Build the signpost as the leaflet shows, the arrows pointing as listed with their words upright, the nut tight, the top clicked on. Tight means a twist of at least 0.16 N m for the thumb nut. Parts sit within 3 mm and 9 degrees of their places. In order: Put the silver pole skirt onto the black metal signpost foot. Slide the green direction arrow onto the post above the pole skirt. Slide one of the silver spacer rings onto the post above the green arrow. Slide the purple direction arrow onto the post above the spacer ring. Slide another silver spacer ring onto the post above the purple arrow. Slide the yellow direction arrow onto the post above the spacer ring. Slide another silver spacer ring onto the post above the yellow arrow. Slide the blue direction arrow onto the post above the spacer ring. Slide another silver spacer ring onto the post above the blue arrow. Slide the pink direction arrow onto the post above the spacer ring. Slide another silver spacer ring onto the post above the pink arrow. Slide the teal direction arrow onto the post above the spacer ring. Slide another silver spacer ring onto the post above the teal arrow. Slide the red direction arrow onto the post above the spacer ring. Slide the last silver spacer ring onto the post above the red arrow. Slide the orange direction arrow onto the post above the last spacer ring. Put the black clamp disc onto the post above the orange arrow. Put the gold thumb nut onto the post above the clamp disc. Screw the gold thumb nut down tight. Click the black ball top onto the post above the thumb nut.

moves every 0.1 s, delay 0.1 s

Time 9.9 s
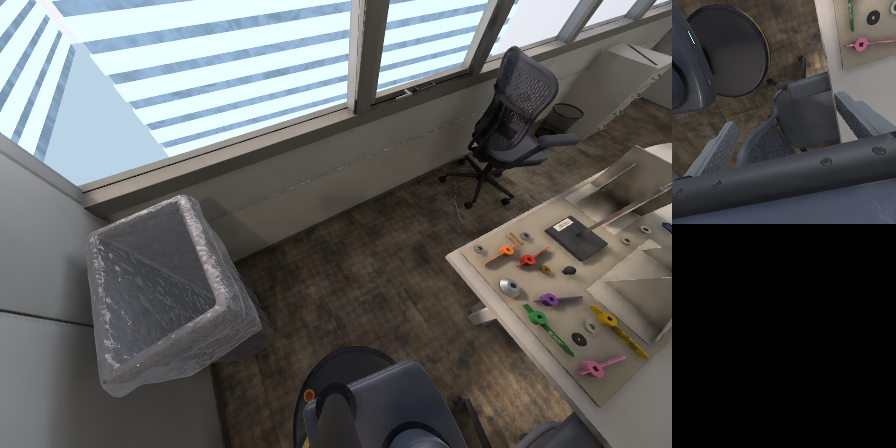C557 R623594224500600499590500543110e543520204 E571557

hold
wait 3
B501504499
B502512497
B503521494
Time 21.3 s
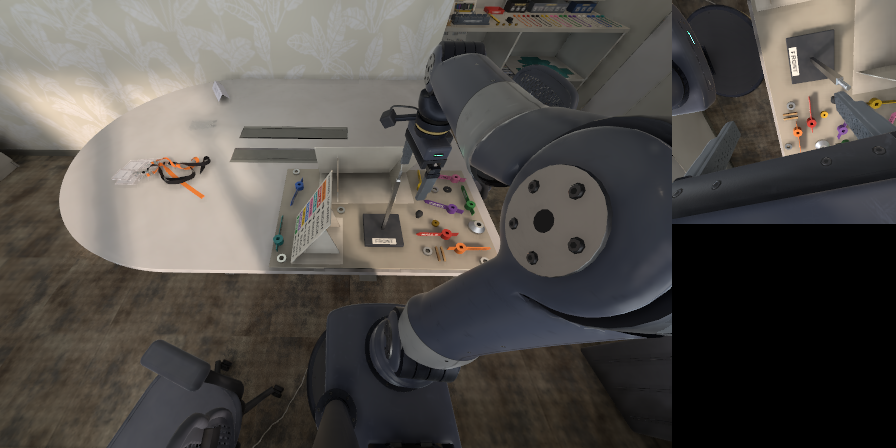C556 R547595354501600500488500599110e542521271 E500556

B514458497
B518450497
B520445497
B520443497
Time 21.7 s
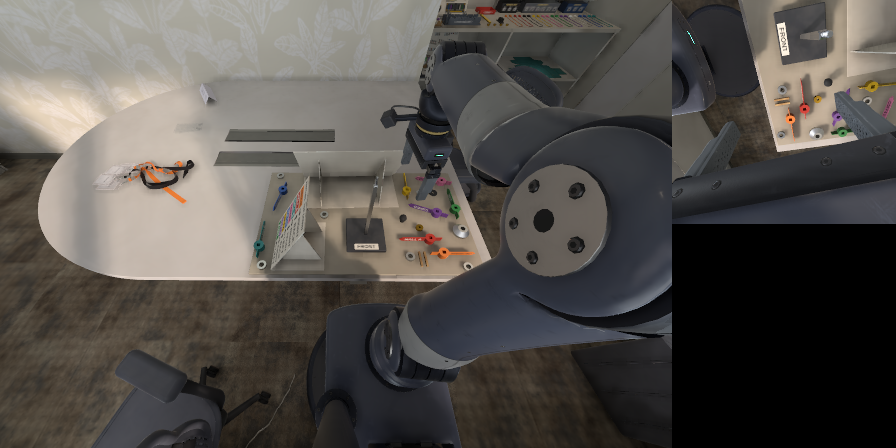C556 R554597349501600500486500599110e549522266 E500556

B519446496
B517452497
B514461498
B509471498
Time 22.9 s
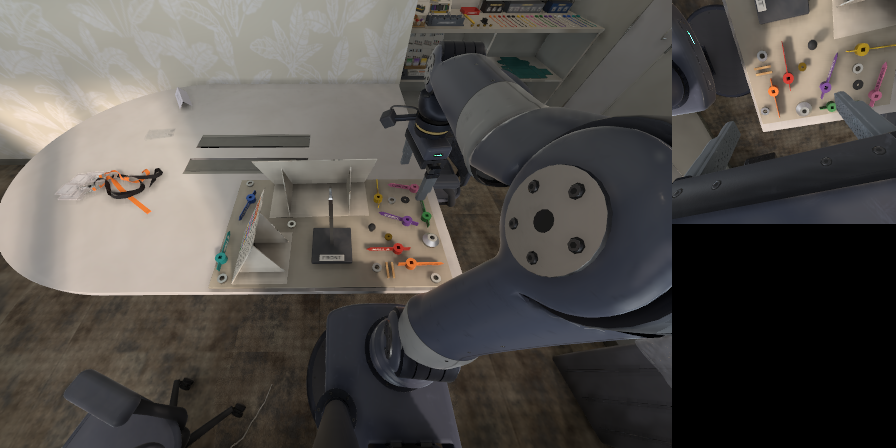C556 R548598344499600499490501599110e540523262 E500556

R508510502499503508500
R511513502499504510500
R513516503498506511500
R514518503499507513496
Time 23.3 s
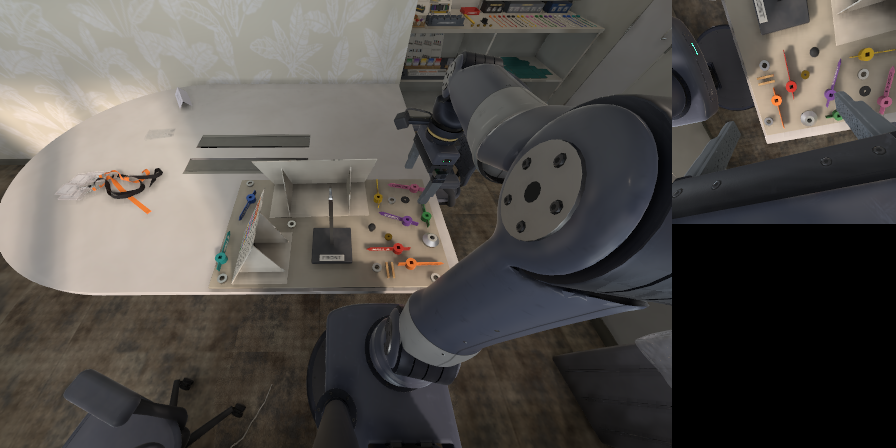C556 R552603345485599498496502600110e542523267 E500556

R515519504500508514500
R515519504501509514494
R515519504501509513500
R516518504501510512500
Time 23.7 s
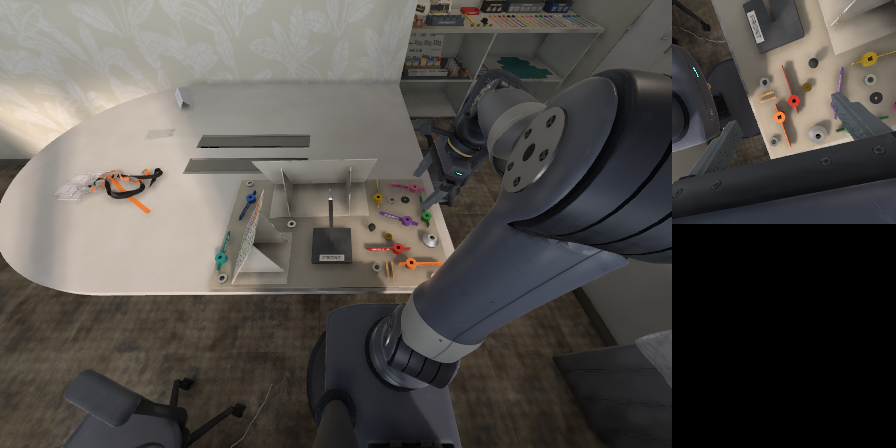C556 R559612347465593502509502600104e547525275 E500556

R515517504502510512500
R515517504503511512496
R515518504504511511500
R515519505504512510497
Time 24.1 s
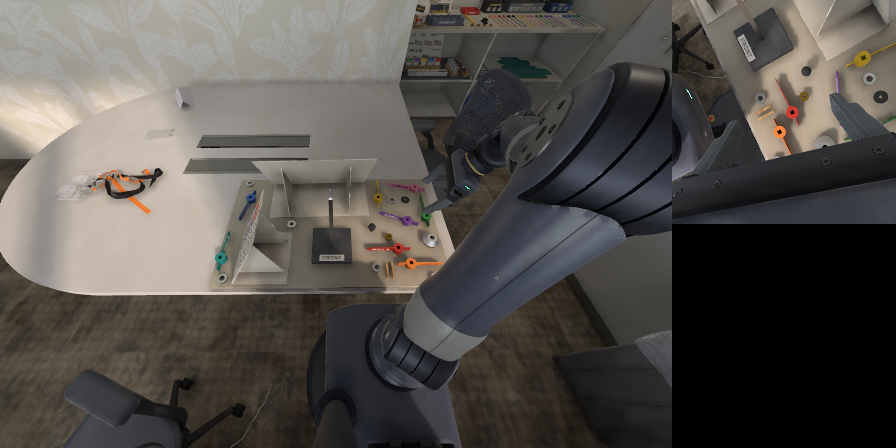C556 R565620349449585512524500597100e554527281 E500556

R516519506504512509500
R516519506504512509500
R517520505504513509500
R518521505504514508496
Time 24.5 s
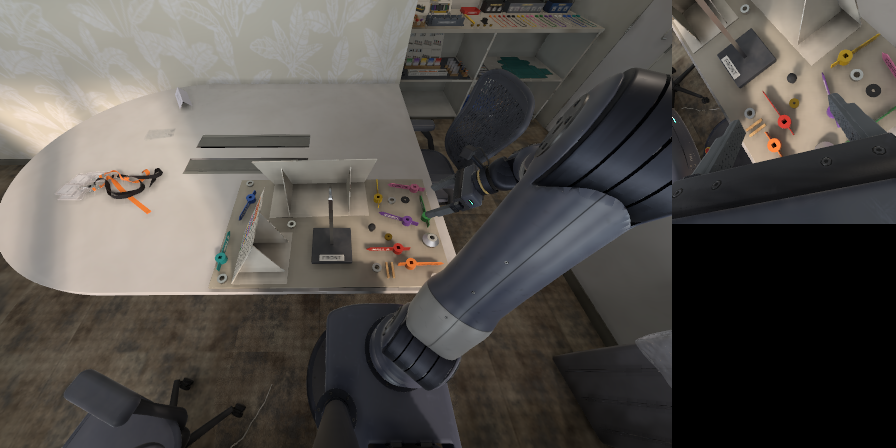C556 R572628351442576527542500591097e563530286 E500556

R519525505504514507500
R520528505504514507500
R521532505504513506500
R522537503504513505500
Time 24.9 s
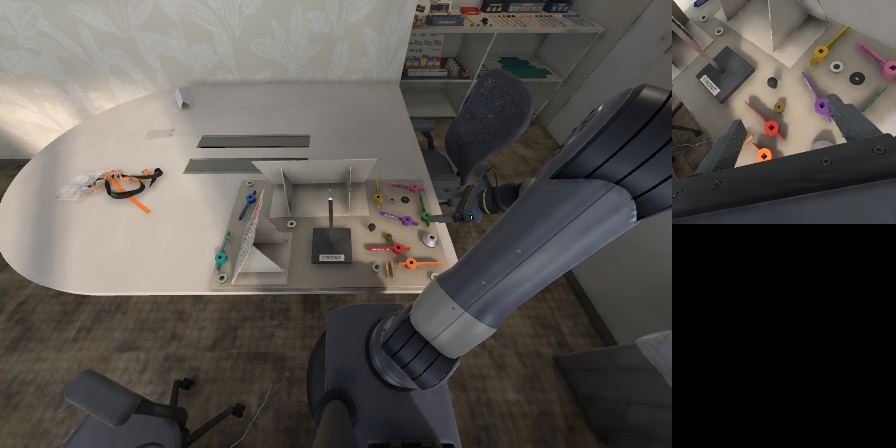C556 R581641354441568544560500580093e575537291 E500556

R521538502503510503500
R520539500502507502503
R518541499501504501500
R516542498500502500495
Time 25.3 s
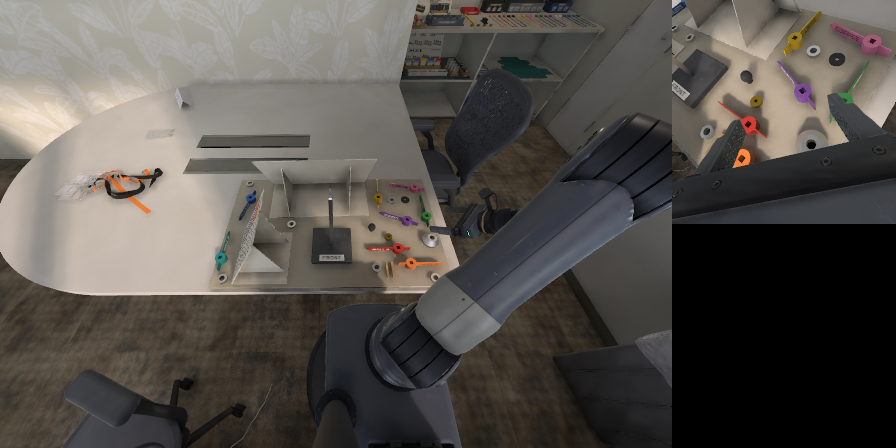C556 R590658354444564553569500573096e589548297 E500556

R514537497
R512531497
R510524498
R507520498
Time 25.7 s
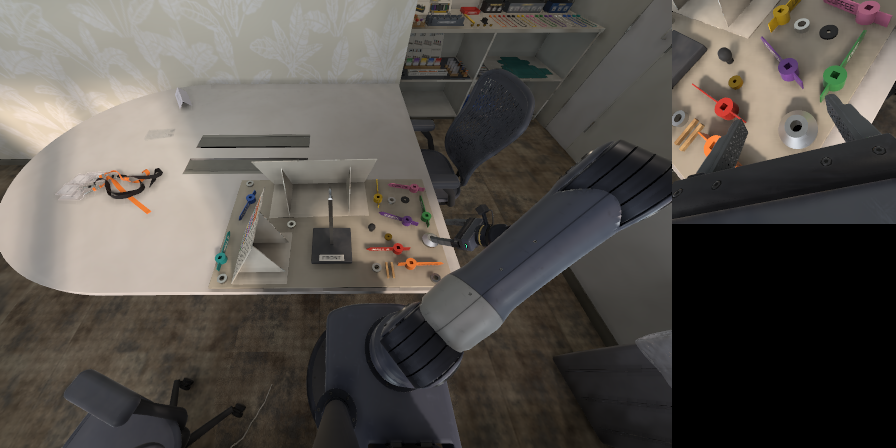C556 R595672353444564553569500572091e598559301 E500556

R504514499
R503509499
R502504499
hold
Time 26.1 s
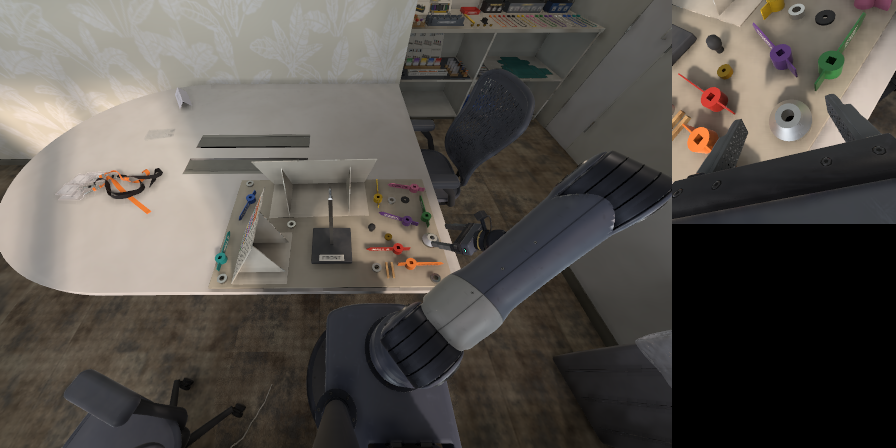C556 R597677353445564553569500572091e601562302 E500556

hold
R499499500
hold
R499499500
R498499500
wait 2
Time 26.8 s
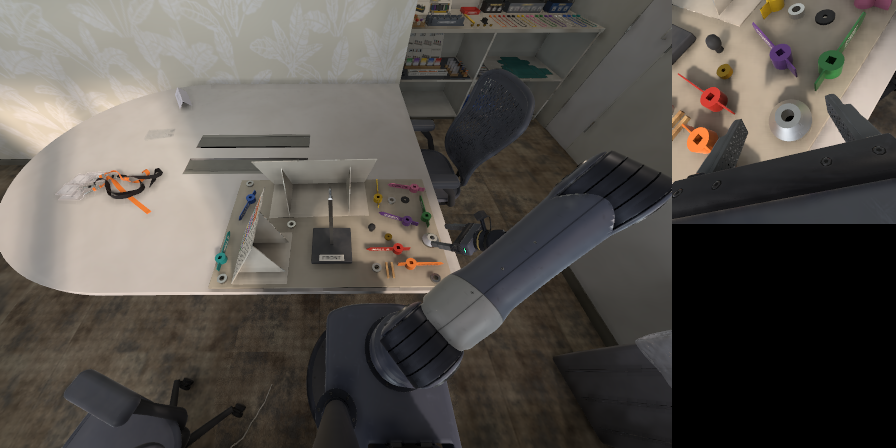C556 R597677353445564553569500572091e600562302 E500556

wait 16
R499500500500500500497
R499502500
R498504500
R498505501500500500495
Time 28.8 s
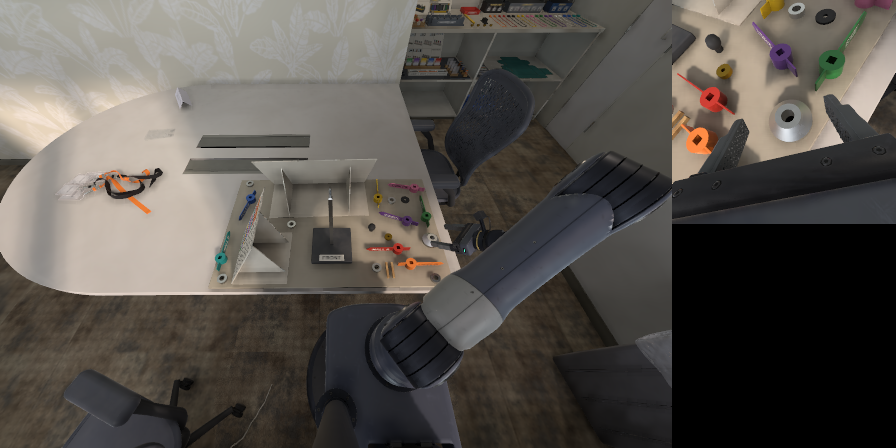C556 R596678353445564553569500572088e601563302 E500556

R498505501
R498505501
R498505501
R498505501
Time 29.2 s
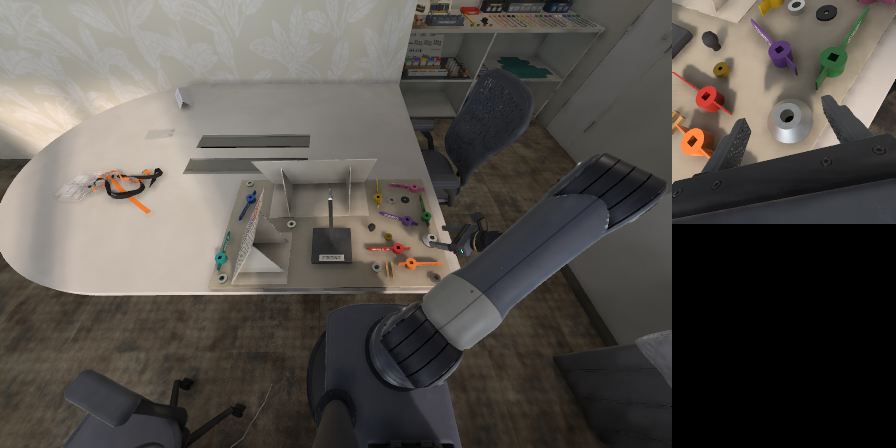C556 R595680354444564553569500572083e601565303 E500556

R498505501
R498505501
R498505501500500500496
R498504501
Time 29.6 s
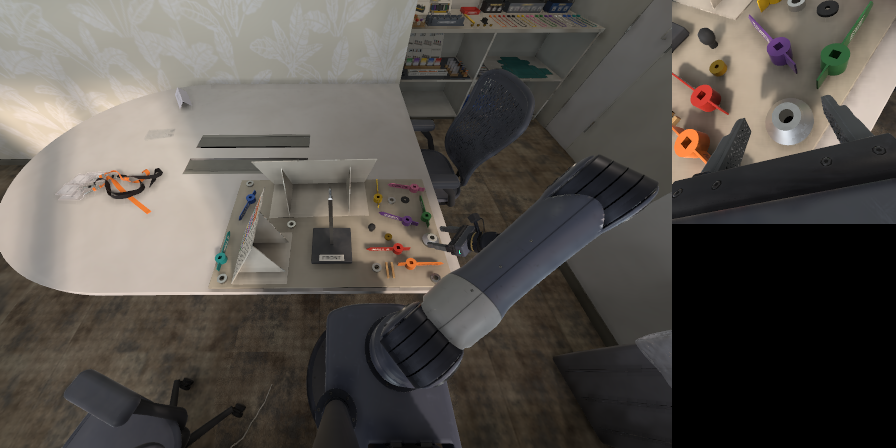C556 R595683355444564553569500572080e602566305 E500556

R498504501
R498505501
R498505501
R498504501
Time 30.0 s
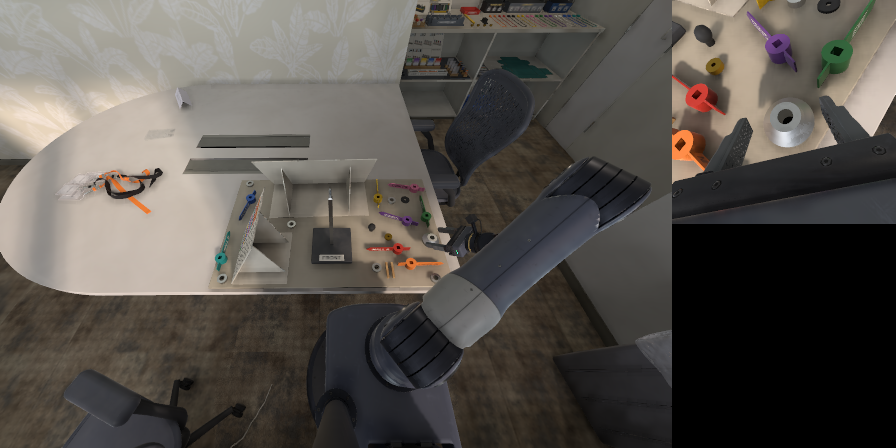C556 R594685355444564553569500572079e602568306 E500556

R498505501
R498505501
R498504501
R498505501
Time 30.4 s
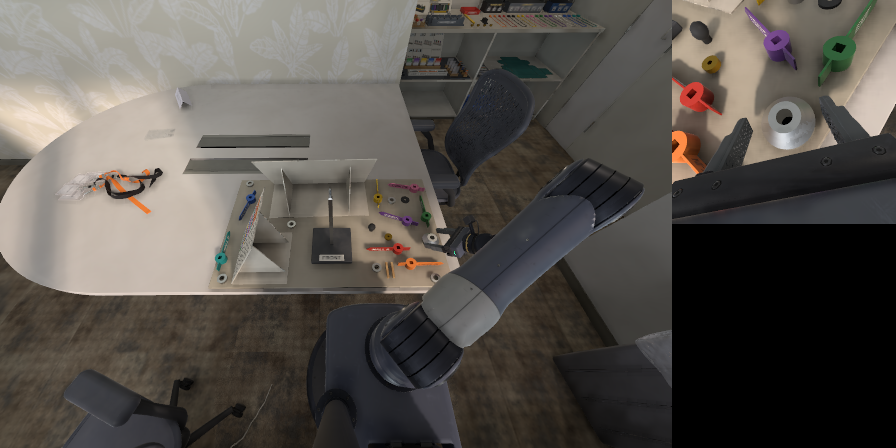C556 R593687356444564553569500572079e603570307 E500556

R498505501
R498504501
R499502501
hold
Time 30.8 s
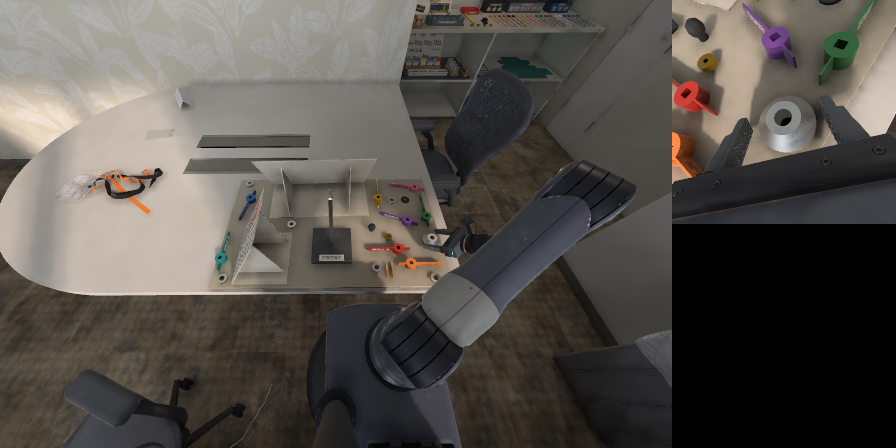C556 R593689356444564553569500572079e603572308 E500556

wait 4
R500500499
hold
hold
hold
R499499499500500500460
R499499499500500500460
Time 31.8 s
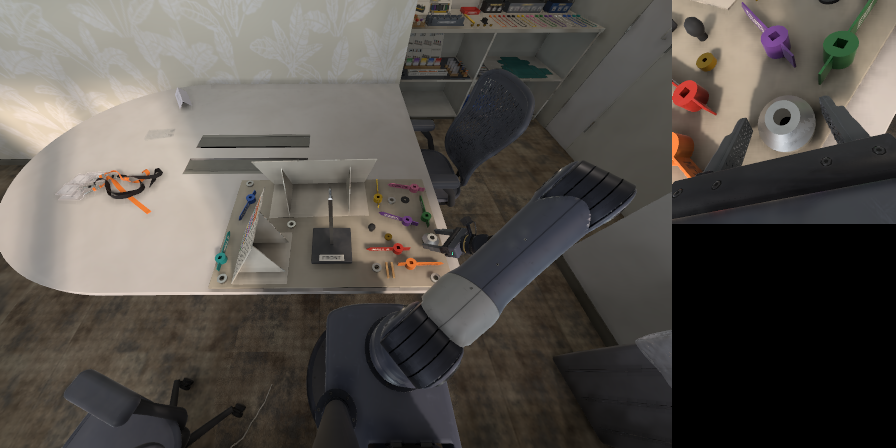C556 R593689356444564553569500572075e603572308 E500556

R500500499500500500460
R500500500500500500460
R500500500500500500490
R500500500500500500490
R500500500500500500490
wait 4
R500494500
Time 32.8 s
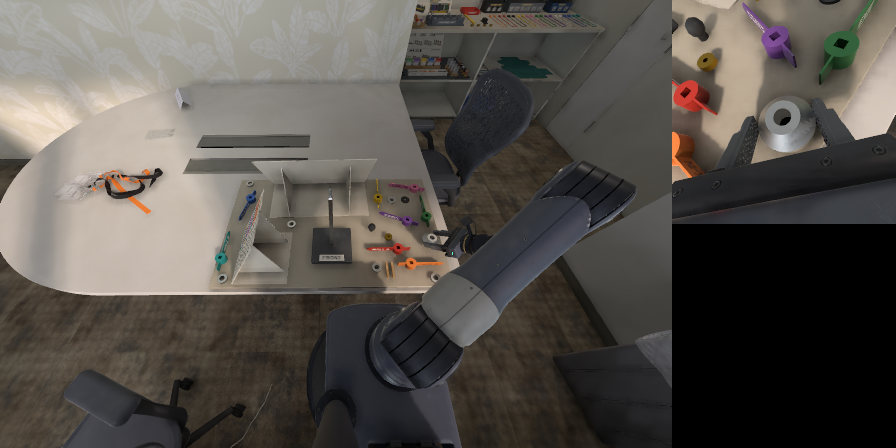C556 R593689356444564553569500573062e603572308 E500556

R500486500
R499477500
R499469499
R497462499
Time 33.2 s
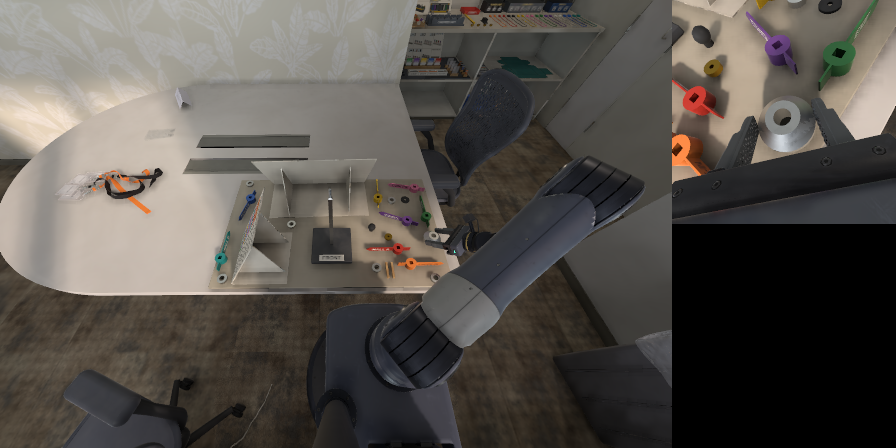C556 R593682356444564553569500572062e600564305 E500556

R494457498500499500500
R489456498500496500500
R484458498500494501500
R478461497500492501500
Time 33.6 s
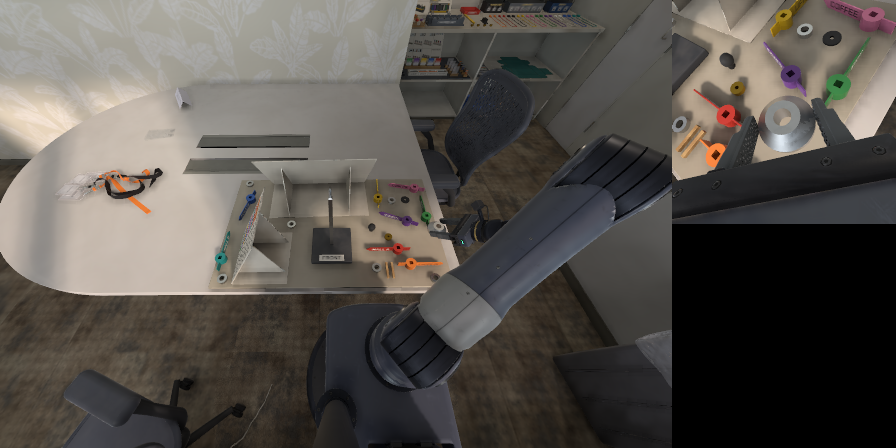C556 R590664356443565551566500575062e590551300 E500556

R474463497500491500500
R472465496500490500500
R470465496500489501500
R470465496500489501500
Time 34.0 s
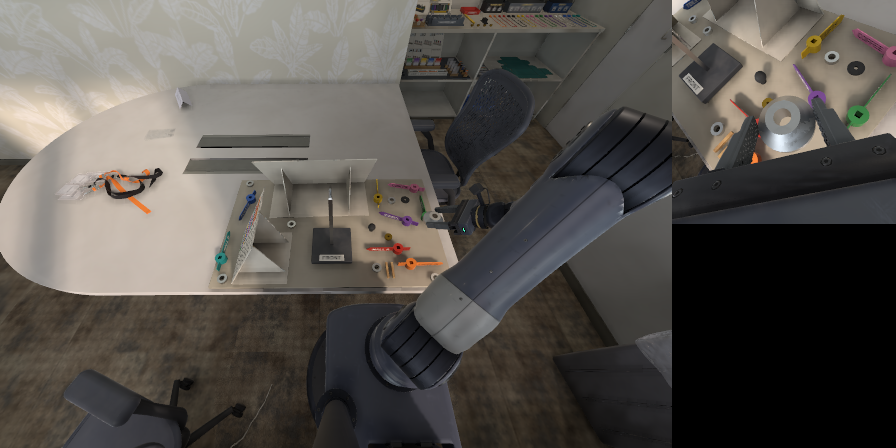C556 R578648355436565542555500583062e578541296 E500556

R470466496501489500500
R470466495501489500500
R470466495500489501500
R470466495500489501500
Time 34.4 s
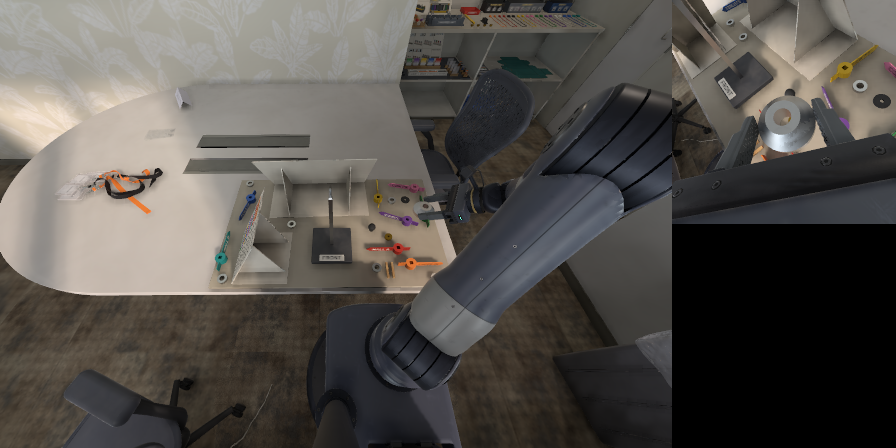C556 R565633353430564531541500591062e567533290 E500556

R470466496500490501500
R469467496500490500500
R468468496500489500500
R467469497500490501500
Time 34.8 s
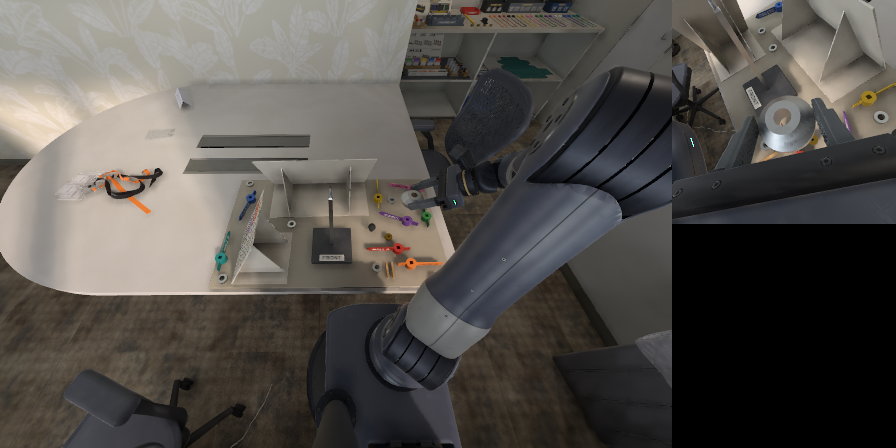C556 R552619351426565520526500596062e556528284 E500556

R465471497500490501500
R463475497500491501500
R461480497500492501500
R459486498500493501500
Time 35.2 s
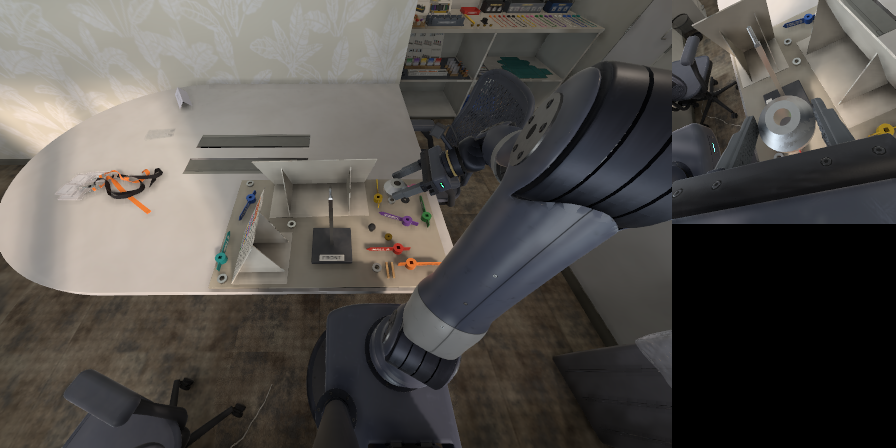C556 R536608350424564509512501599062e549526279 E500556

R459492499501494500500
R463496499501495500500
R468498499500497501500
R474500499500498501500
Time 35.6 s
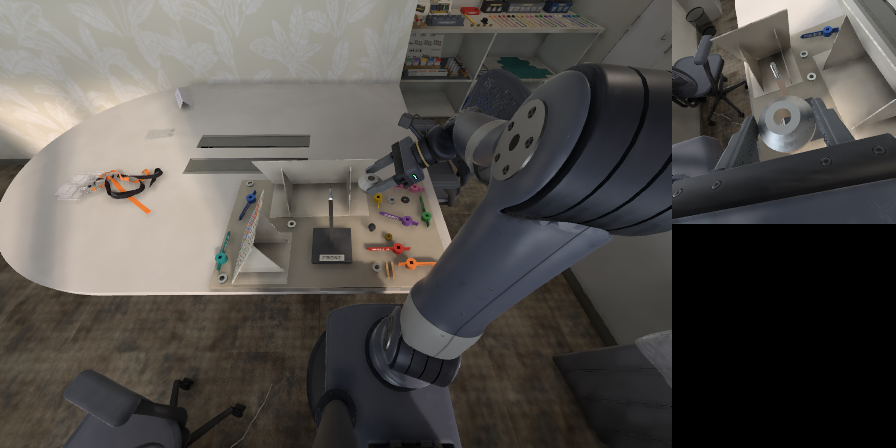C556 R519605350424565502503500600062e544525278 E500556

R480500499500498500500
R486499499
R491499500
R495499500
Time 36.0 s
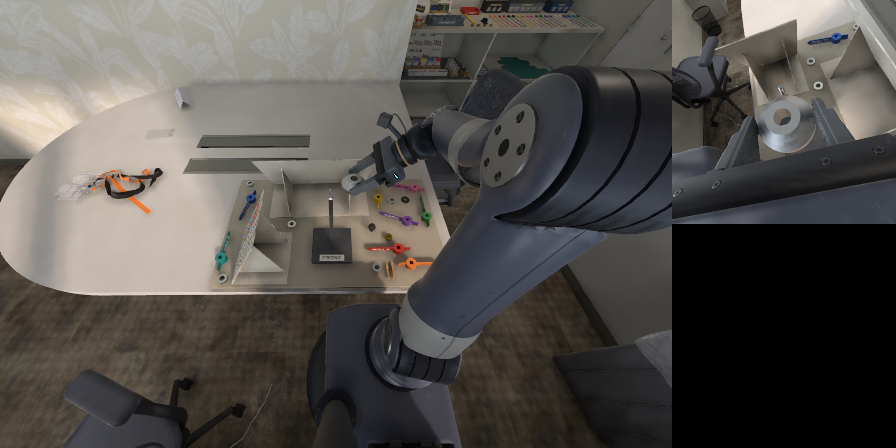C556 R511605350424564500501501600062e543525277 E500556

hold
hold
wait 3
R502500500
hold
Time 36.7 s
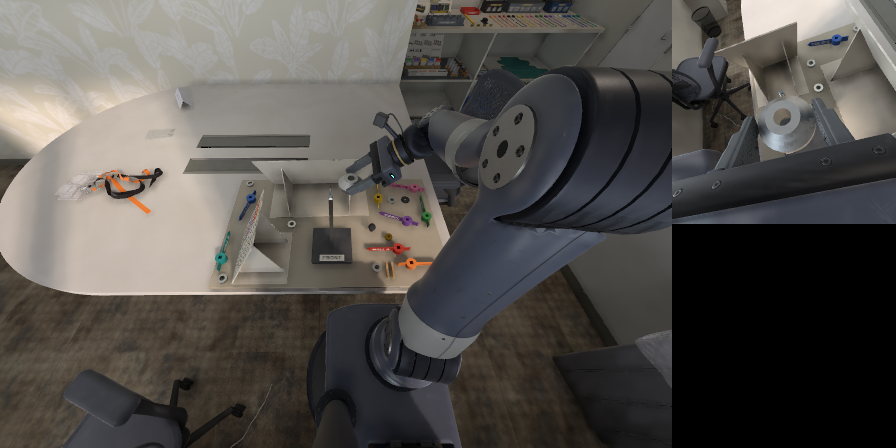C556 R510605350424564501501501600062e543525277 E500556

hold
hold
R497499499
R493499499500499501500
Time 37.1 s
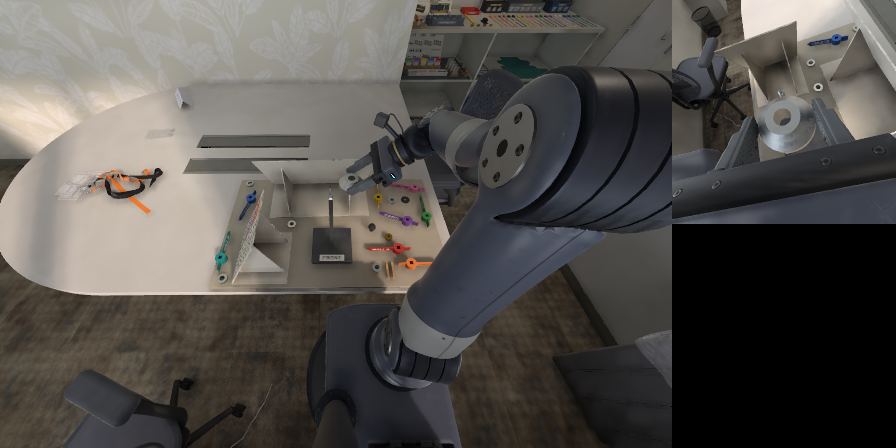C556 R510605350424564501501501600062e543525277 E500556

R490499499
R488500500
R484500499
R481499499
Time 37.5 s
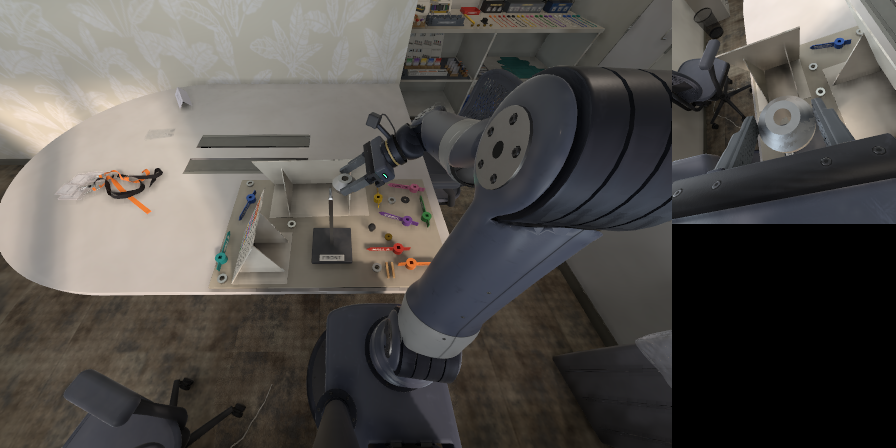C556 R504605350423564500500501600062e542525278 E500556

R482499499
R485500499501500500500
R490502498
R495504498
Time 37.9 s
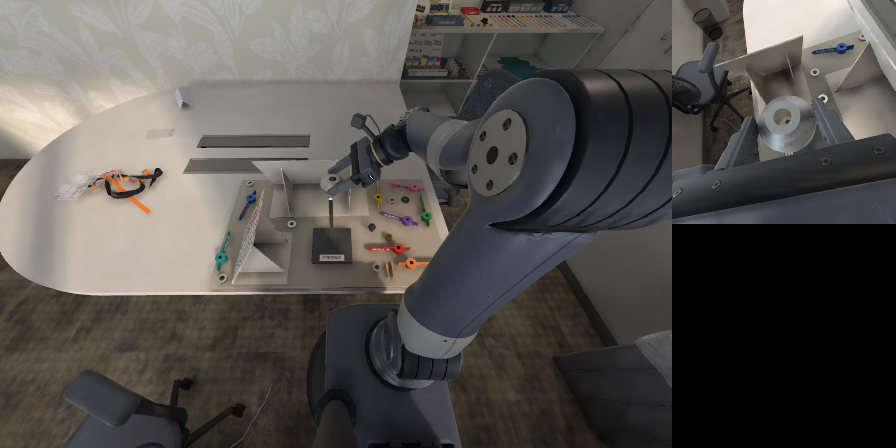C556 R497606350423564500500500600062e540525277 E500556

R498504499
R500503500
hold
hold
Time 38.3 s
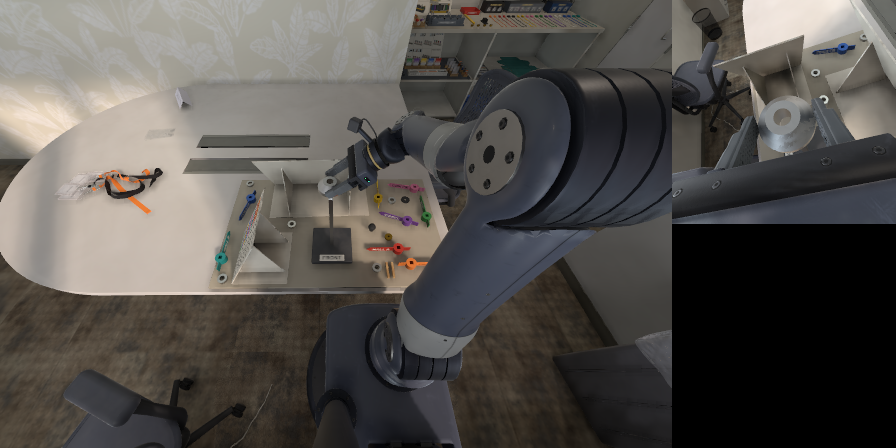C556 R496607350423564500500500600062e540525278 E500556

R501500499
hold
hold
R501501500
R501504500
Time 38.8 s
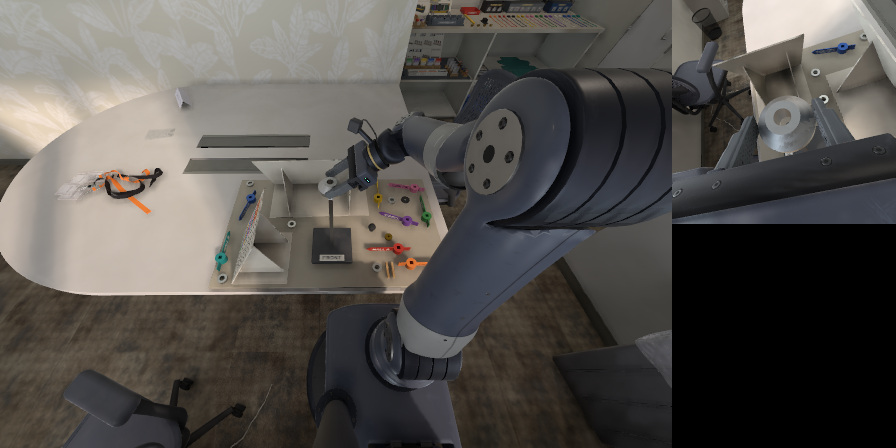C556 R496608349423564500500500600062e540525278 E500556

R500505500
R500505499
R501505499
R501505499
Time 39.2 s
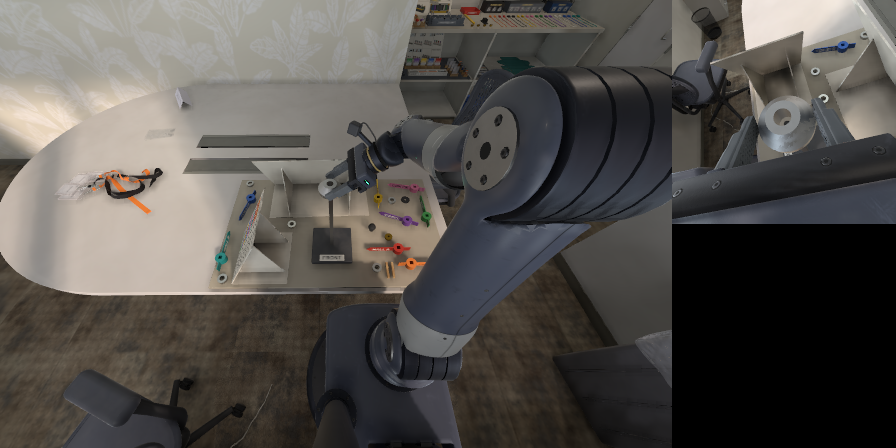C556 R496610349423564500500500600062e540525279 E500556

R500505500
R500504500
R501504499
R501505499
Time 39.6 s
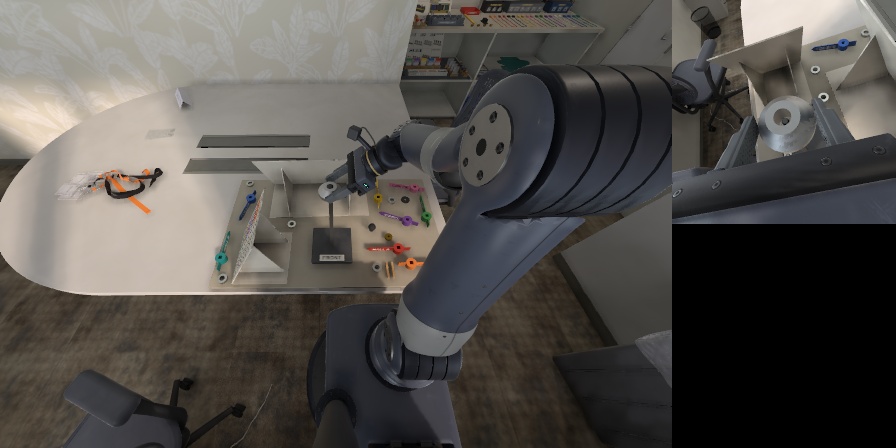C556 R496612350423564500500500600062e540526281 E500556

R501505500
R500504500
R500502500
hold
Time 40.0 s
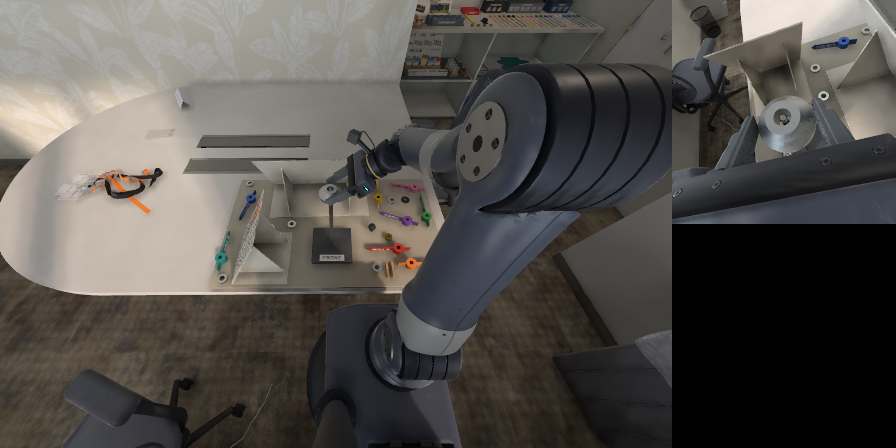C556 R496615350423564500500500600062e540526282 E500556

hold
R501499499
R501500499
R502501499
R502503499
R501504499
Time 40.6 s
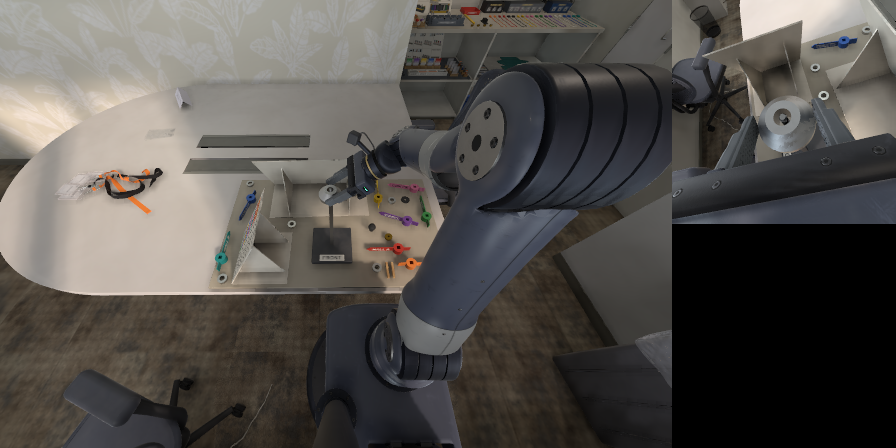C556 R497615350423564500500500600062e540526283 E500556

R500505500
R500505500
R501505499
R501505499
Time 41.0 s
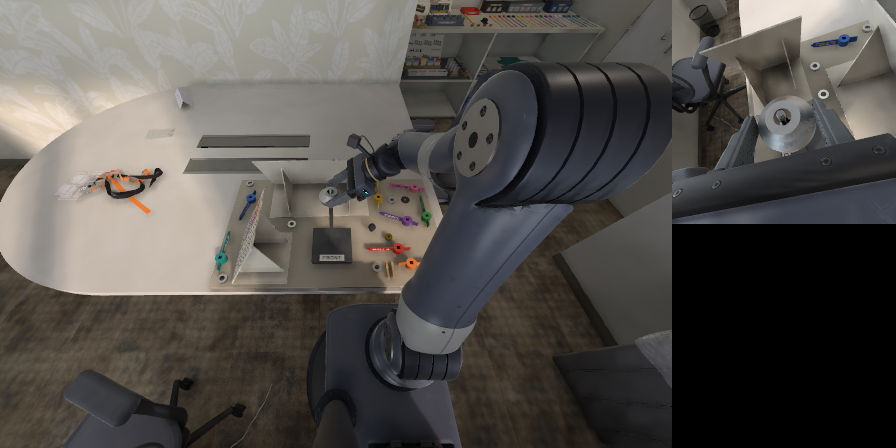C556 R496618350423564500500500600062e540527284 E500556

R501505499
R501505500
R501504500
R500504499
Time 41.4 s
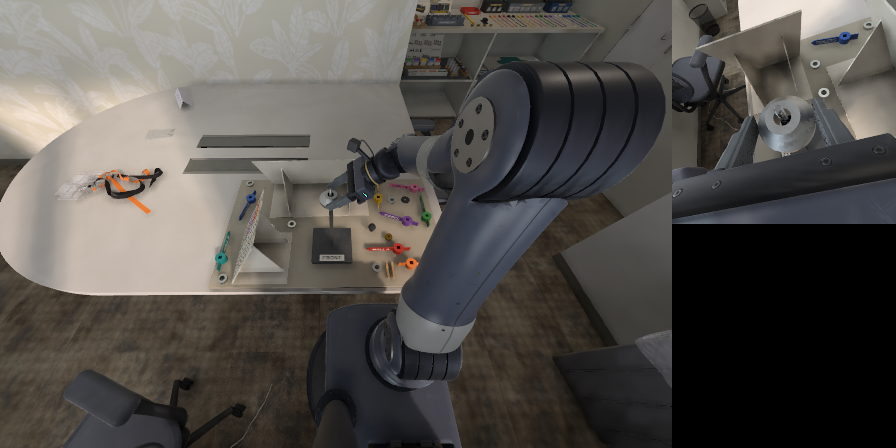C556 R497620350423564500500500600062e540527286 E500556

R500505499
R501505499
R501505499
R501505499
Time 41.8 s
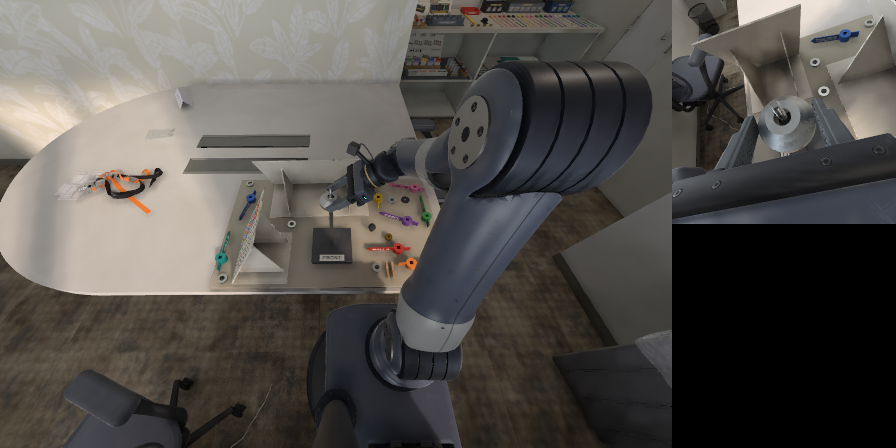C556 R497623350423564500500500600062e540528288 E500556

R501505500
R501505500
R501505499
R500505499
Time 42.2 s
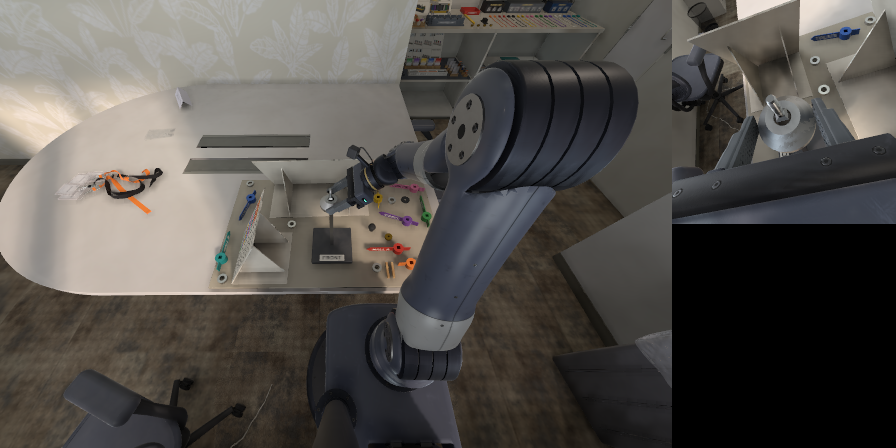C556 R497625350423564500500500600062e540528289 E500556

R500505499
R501505499
R501505499
R501505499
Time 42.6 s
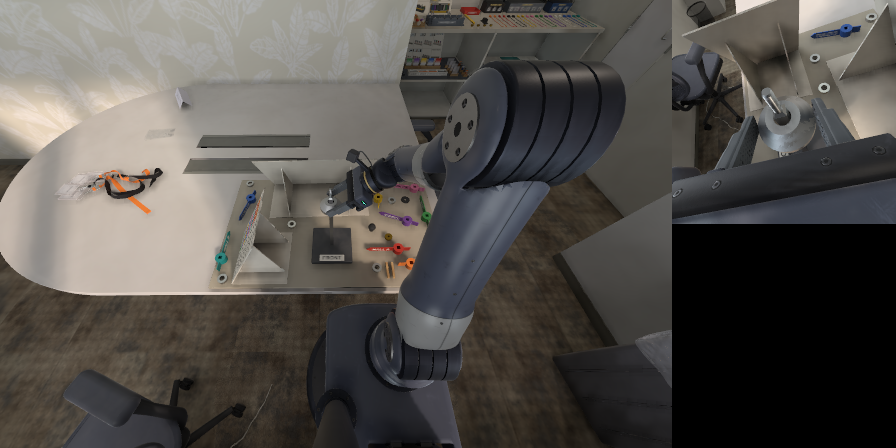C556 R497628349423564500500500600062e540529291 E500556

R500504499
R500505499
R501505499
R501505499499499500500
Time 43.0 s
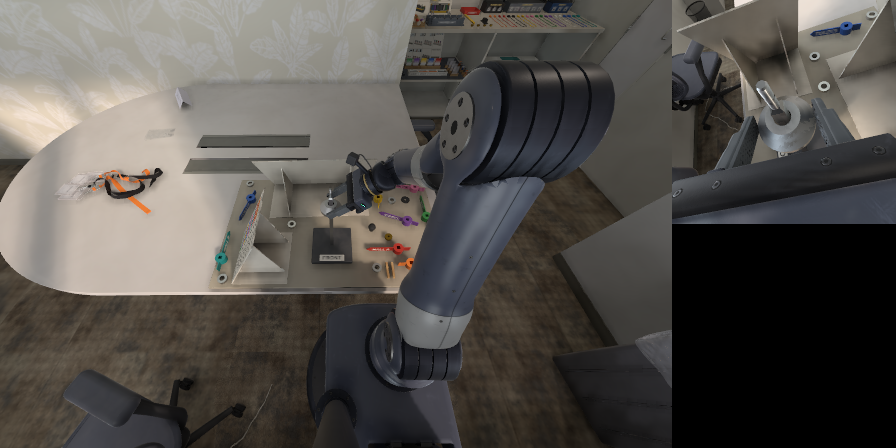C556 R497630349423564500500500600062e540530293 E500556

R500505499
R500505499500500500500
R500505499
R501505499
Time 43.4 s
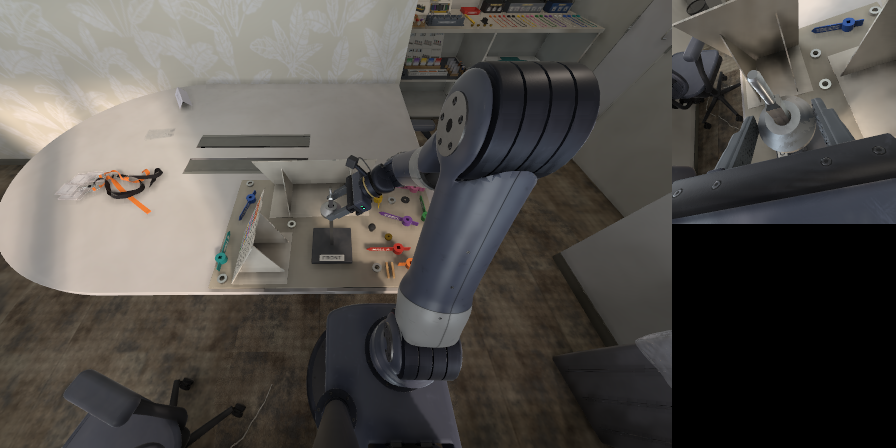C556 R496633349423564500500500600062e540531295 E500556

R501505499
R500505499
R500505499
R500505499
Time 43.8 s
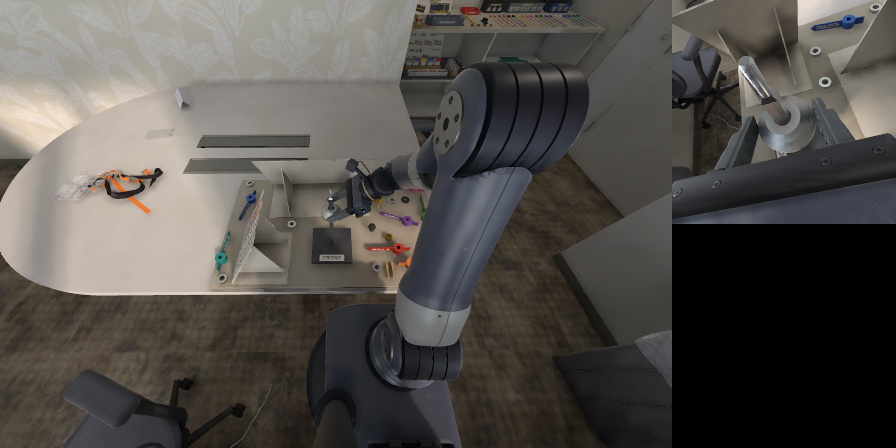C556 R497635349423564500500500600062e540532297 E500556

R500505499
R500505499
R501505499
R501505499
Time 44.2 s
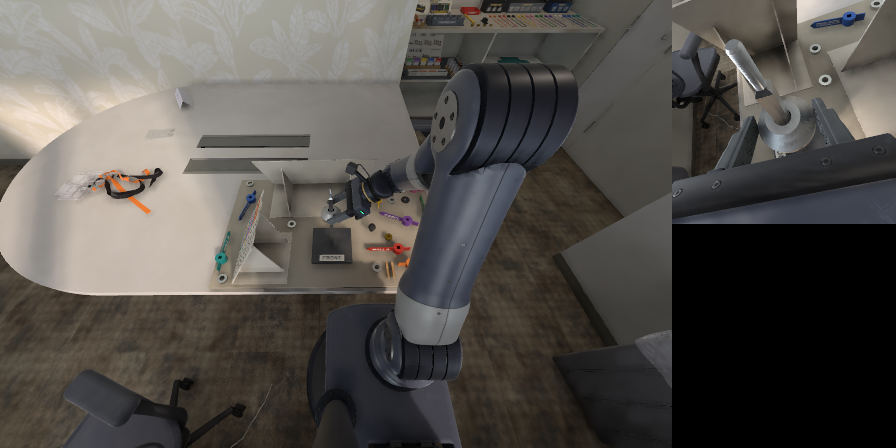C556 R496638349423564500500500600062e541533299 E500556

R500505499
R500505499
R500505499
R501505499
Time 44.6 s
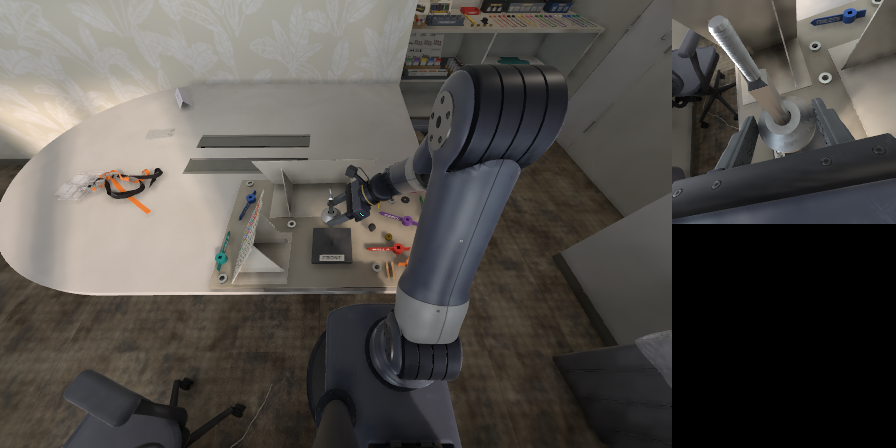C556 R496640349423564500500500600062e541534301 E500556

R501504499
R500505499
R500505499
R501505499
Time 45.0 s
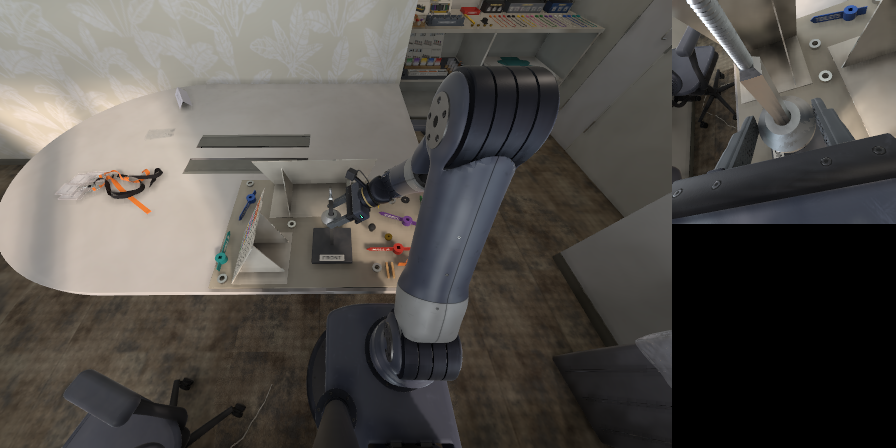C556 R497643349423564500500500600062e541535303 E500556

R501505499
R500505499
R500505499
R501505499
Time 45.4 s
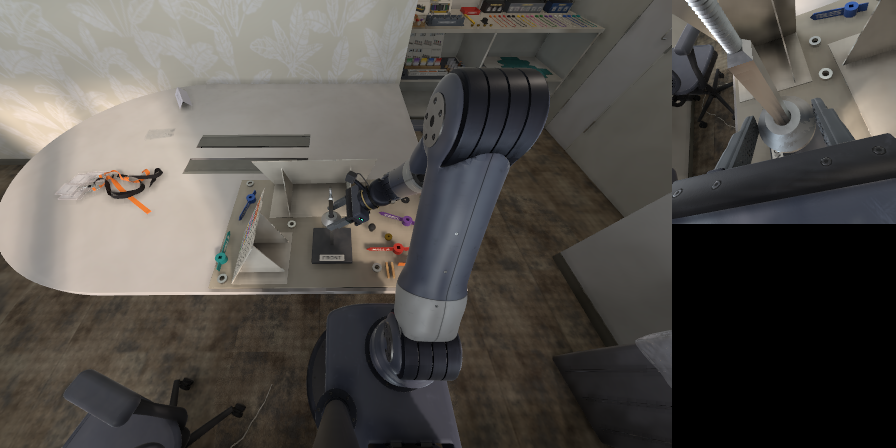C556 R497645349423564500500500600062e541536305 E500556

R501505499
R501504499
R501504499
R501505499
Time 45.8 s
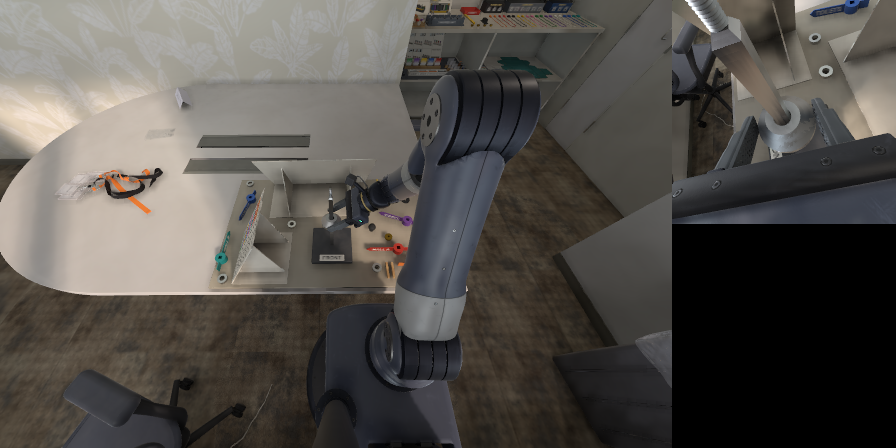C556 R497648349423564500500500600062e541537307 E500556

R501505499
R501505499
R501505499
R501505499
